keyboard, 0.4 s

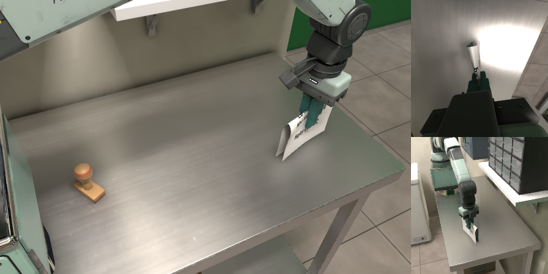R 226 492 554, 0 100 0, 69 0 -73, 6. Camera 572, 2 71 71, 100 -3 0

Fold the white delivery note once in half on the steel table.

-
